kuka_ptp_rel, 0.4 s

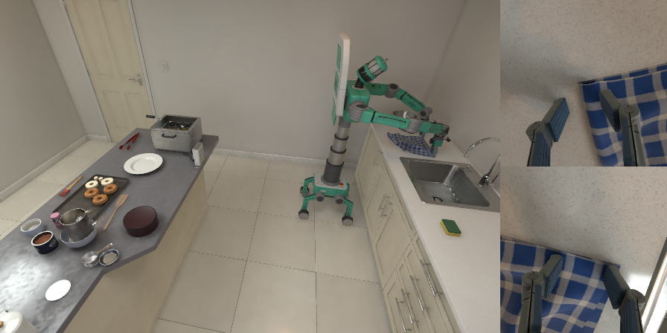R joints 87 14 75 49 -85 -71 39, 690 -182 14, 9 0 -100, -6 -100 -1, 51. L joints 92 6 65 52 -82 -63 47, 693 99 30, 21 0 -98, 0 -100 0, 39. Torso joints 401. Base. Camera -424 -2171 1107, -15 80 -58, 98 19 1

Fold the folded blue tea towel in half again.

R: PTP_REL {A1 0.01, A2 -0.35, A3 -0.05, A4 -0.43, A5 0.09, A6 -0.19, A7 -0.09}
R: GRIP(40.8)
L: PTP_REL {A1 -1.13, A2 -0.92, A3 -0.46, A4 -1.70, A5 0.27, A6 0.67, A7 -0.62}
L: GRIP(32.9)
